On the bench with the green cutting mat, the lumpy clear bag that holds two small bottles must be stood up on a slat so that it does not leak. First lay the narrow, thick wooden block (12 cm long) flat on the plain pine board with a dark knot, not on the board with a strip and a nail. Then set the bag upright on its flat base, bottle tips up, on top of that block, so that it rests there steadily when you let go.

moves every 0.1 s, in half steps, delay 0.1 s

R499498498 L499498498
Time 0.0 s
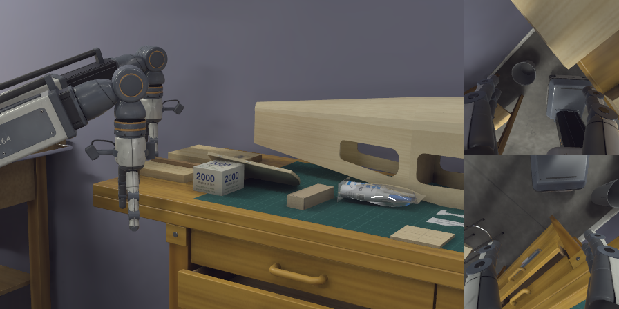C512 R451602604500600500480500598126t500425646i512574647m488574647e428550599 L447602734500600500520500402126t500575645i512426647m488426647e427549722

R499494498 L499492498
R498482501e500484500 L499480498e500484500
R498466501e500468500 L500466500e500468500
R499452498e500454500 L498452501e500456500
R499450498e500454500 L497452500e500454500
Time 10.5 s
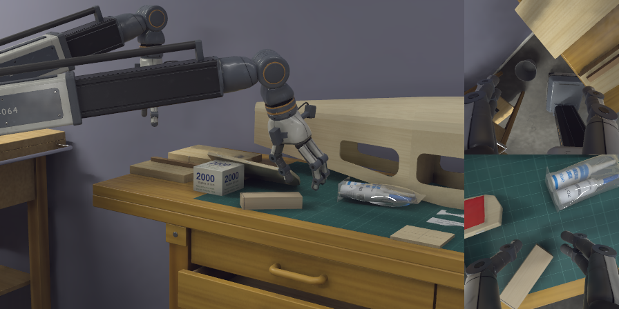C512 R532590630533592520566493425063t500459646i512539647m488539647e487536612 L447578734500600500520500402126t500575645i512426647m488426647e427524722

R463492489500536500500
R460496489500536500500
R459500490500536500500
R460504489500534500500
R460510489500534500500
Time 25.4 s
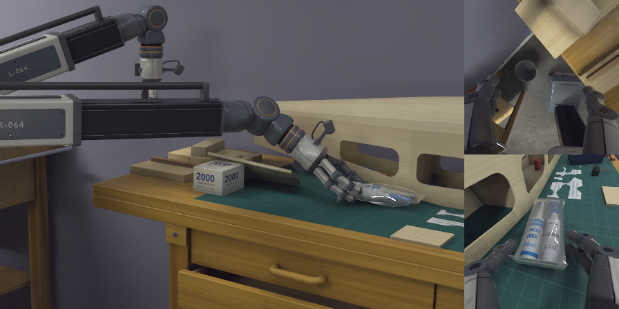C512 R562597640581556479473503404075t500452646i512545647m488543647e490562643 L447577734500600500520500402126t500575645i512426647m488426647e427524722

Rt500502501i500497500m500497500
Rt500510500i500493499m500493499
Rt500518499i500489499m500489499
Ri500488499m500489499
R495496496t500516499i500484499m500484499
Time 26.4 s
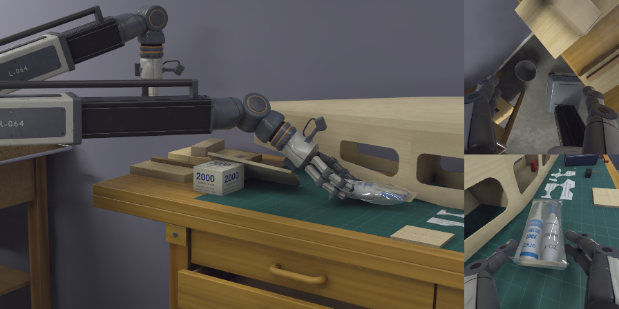C512 R553594633581556480474503404072t500454645i512544647m488542647e481559636 L447577734500600500520500402126t500575645i512426647m488426647e427524722

R405478455
R394488467500498500500
R391496481
R398506494500498500500
R410512500
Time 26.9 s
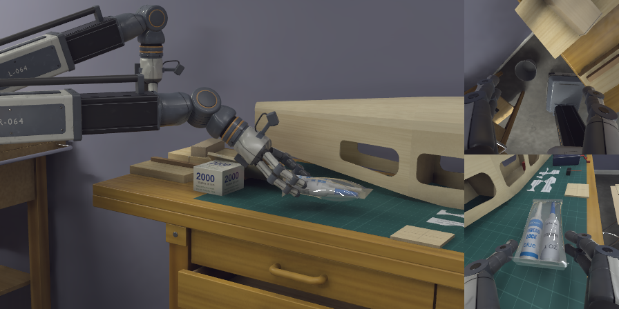C512 R529591626581556482476504403072t500454645i512544647m488542647e459557627 L447577734500600500520500402126t500575645i512426647m488426647e427524722

R425514504
R439514507500500500500
R457510505
R472506505
R487502502
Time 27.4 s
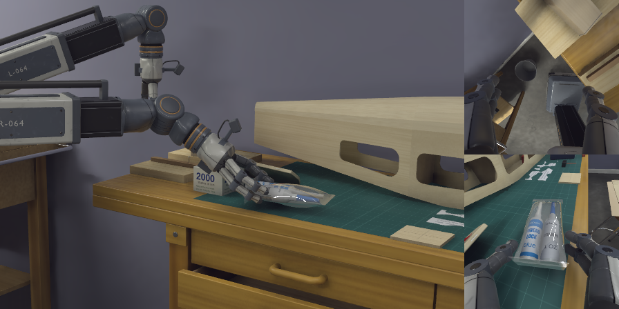C512 R513595627581555482476504403072t500454645i512544647m488542647e441560627 L447577734500600500520500402126t500575645i512426647m488426647e427524722

R494500499
hold
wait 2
R499500498
R499502498
R499504498
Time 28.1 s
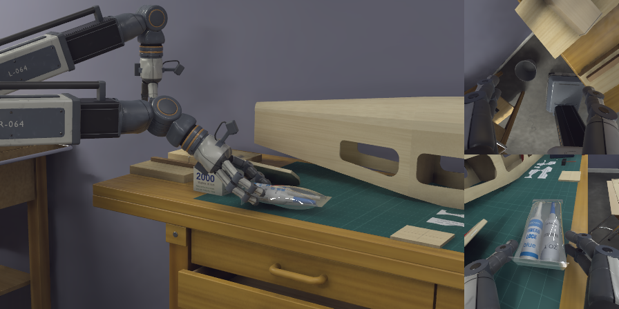C512 R512596627581556482476504403072t500454645i512544647m488542647e440561627 L447577734500600500520500402126t500575645i512426647m488426647e427524722

R497504500
R497504500
R497504500
R499498498
R499496498
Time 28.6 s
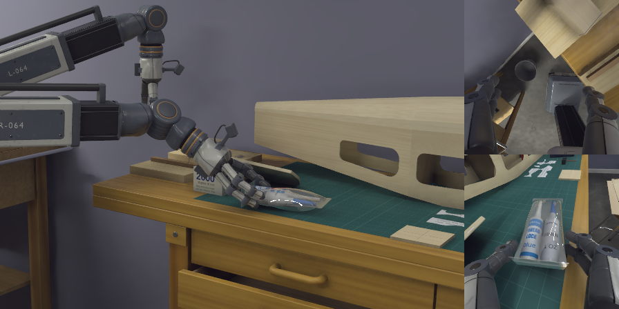C512 R512598627581555482476503403072t500454645i512544647m488542647e440562627 L447577734500600500520500402126t500575645i512426647m488426647e427524722

hold
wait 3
Ri500485499m500485498 L500498497t500499500i500501500m500501500
Rt500507500i500493500m500493500 L507498485500502500500t500491500i500509500m500509500
Rt500499500i500501500m500501500 L516496471500504497500t500488500i500512500m500512500
Rt500498500i500501500m500502500 L529496455501508494500t500489500i500511500m500511500
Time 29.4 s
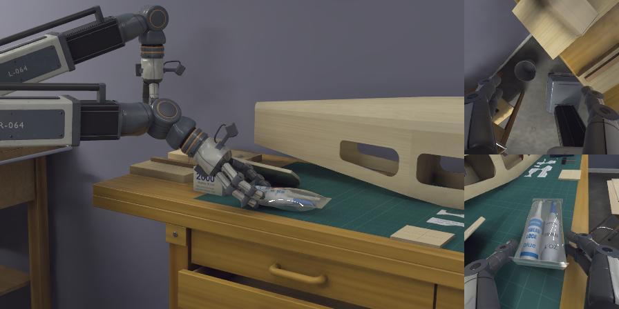C512 R512597627581556482476503403073t500453645i512545647m488543647e440562627 L448577732500600500519500402121t500570646i512431647m488431647e427524721

R499496498t500497500i500503500m500503500 L541494437501510494500t500494500i500502500m500502500
R497482500t500497500i500503500m500503500 L550492421501512494500t500496501i500504501m500504501
R496464501500502500500t500492500i500509500m500510500 L554490413501514492500t500503500i500503500m500503500
R502440499500508500500t500489500i500512500m500513500 L555490408500514490500t500500499
R510422493500514500500t500491500 L555492408500514490500t500498499i500502499m500502499
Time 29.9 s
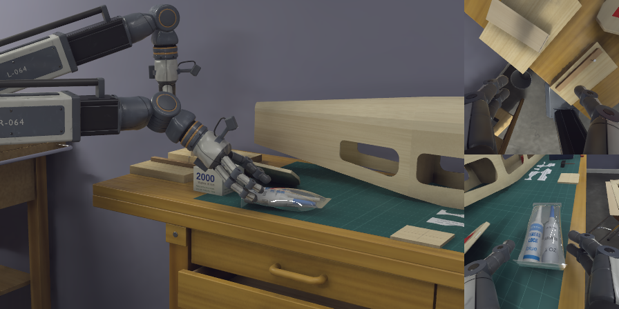C512 R512593627581556481475503403087t500447645i512551647m488550647e440559627 L461576714506600501509501400105t500563646i512441647m488441647e434523707

R516410477500518500500 L556492409499514491500t500495500i500502500m500502500
R514410458500522500500 L556494412499514491500t500485502i500511501m500511501
R504438429502522499500 L557494414498514490500t500498500i500502500m500502500
R490470406502518499500 L556496412498514490500t500493500i500506500m500506500
R475496395499516498500 L557496411500514490500t500506499i500495499m500495499
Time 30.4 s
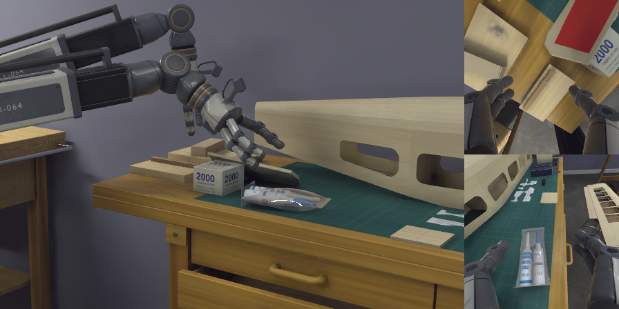C512 R514573612576556467457504410101t500440645i512559647m488558647e445542623 L478575688515599499494500400090t500554646i512447647m488447647e446522684

R470510394499514498500 L556496409500514490500t500505499
R470516394500512500500 L554498410498514490500
R474512394500514500500 L553498412498516490500i500497500m500497500
R479504390498518501500 L553496412498516490500
R483494389498520501500 L554496413496514491500
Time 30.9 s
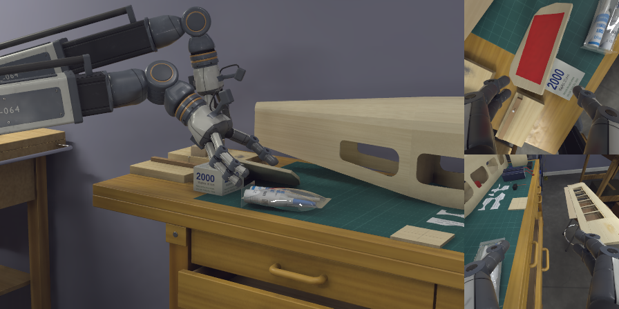C512 R507576587572556458447504415102t500440645i512559647m488558647e440545608 L492575666522597497482501402099t500559645i512442647m488442647e454522670

R486486397500520500500 L554498413497514492500
R487482409499520498500 L557500414497514492500
R490484424499516498500 L557500414498512490500
R491488438500510500500 L557500414496512491500
R493490456 L552500417497512492500
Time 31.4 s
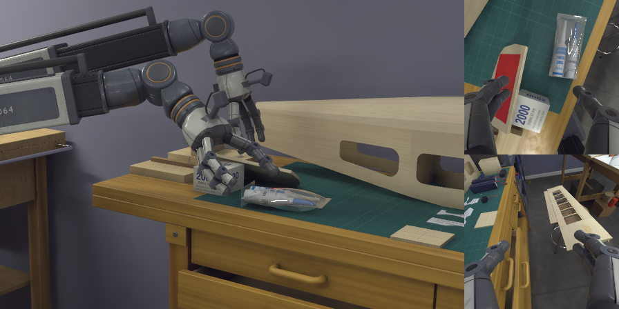C512 R505574562564556448435504424102t500440645i512559647m488558647e440543593 L508575643528596491470500404100t500559645i512442647m488442647e465523653

R494492470 L546502426498510494500
R497494485 L535504439498508494500
L527508452498506497500
R498496501 L518512470498504497500
L508514484
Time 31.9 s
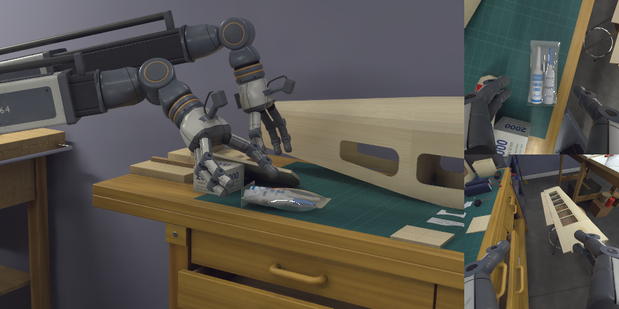C512 R504573556564556447434504425102t500440645i512559647m488558647e440542588 L519577626531594488463500407100t500559645i512442647m488442647e475525639

L501508494
hold
hold
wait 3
L497494502
hold
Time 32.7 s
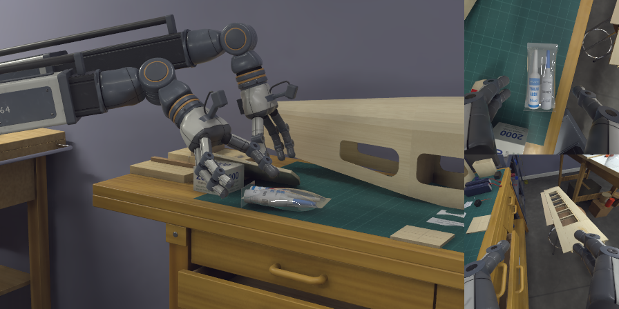C512 R504573556564556447434504425102t500440645i512559647m488558647e440542588 L520579624532594487463500407100t500559645i512442647m488442647e476527638

hold
hold
L497510500502502503500
L497528500502500506500
R498498501 L502546499503500508500
L502556499503500508500
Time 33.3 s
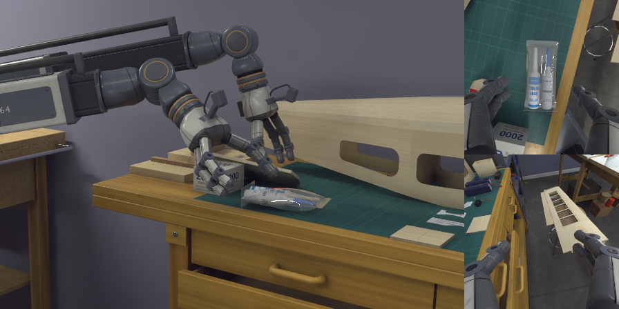C512 R504573556564556447434504425102t500440645i512559647m488558647e440542588 L519582624530595488462500407100t500559645i512442647m488442647e477529637

L502558499503500505500
L500550500
L500538500
L499524498
L499510498500500500500
